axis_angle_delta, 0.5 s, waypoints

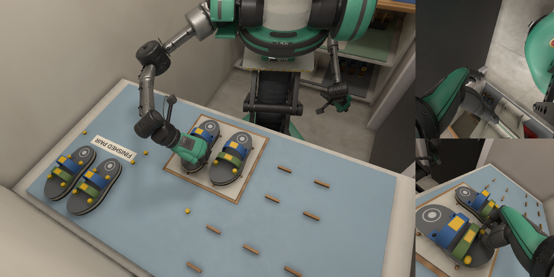R 524 -226 902, -17 3 -99, 15 99 0, 3, tips 16 33 124, 16 59 125, 6 44 67, -10 41 59, -21 41 54. L 12 275 653, -77 -19 -61, -25 -78 57, 96, tips 15 12 123, 21 -106 124, 4 -106 125, -13 -107 122, -28 -104 102. Base. Camera 925 -57 1596, -55 -19 -81, -18 98 -10

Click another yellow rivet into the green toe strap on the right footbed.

right position: 0.1 0.0 0.3; gripper: 0.0; thumb: 0.1 0.4 -0.1; index: 0.0 -0.2 -0.1; middle: 0.0 0.0 0.1; ring: 0.0 0.0 0.1; little: 0.0 -0.1 0.1
left position: 0.0 0.0 0.0
base: 0.0 0.0 0.0
